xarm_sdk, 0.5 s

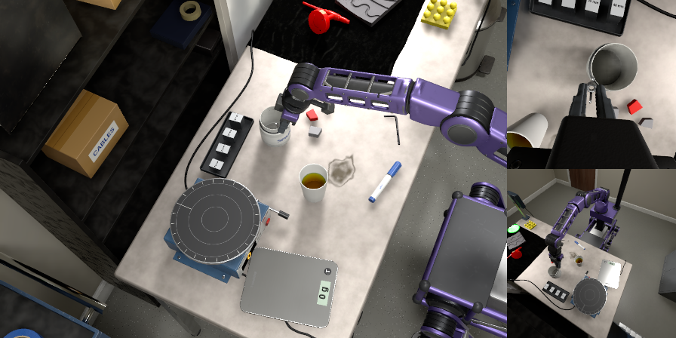R 776 15 122, 28 0 -96, 17 -98 5, 11. Camera 370 716 1461, 28 -37 -89, -90 -43 -10
arm.set_servo_cartesian([775.6, 15.4, 122.5, 177.1, -16.3, 10.6])
arm.set_gripper_position(122)

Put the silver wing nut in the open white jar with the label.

arm.set_servo_cartesian([791.2, -10.5, 126.3, 176.2, -18.8, 10.9])
arm.set_gripper_position(0)
